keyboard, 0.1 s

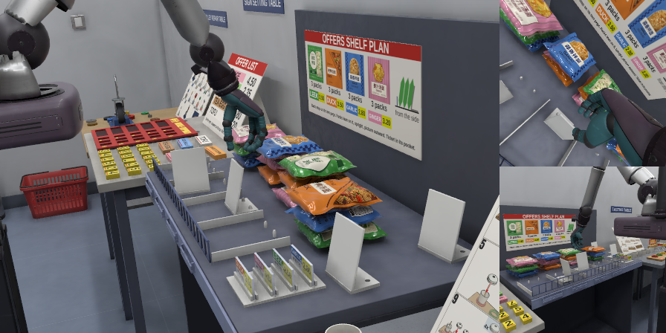R -55 375 1380, -19 97 -17, 85 25 46, 30, tips 15 24 124, 22 69 125, 4 69 125, -12 69 121, -27 72 109. Base. Camera 527, -3 30 95, 100 8 0

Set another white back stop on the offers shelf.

> a5 r1 w5 q2
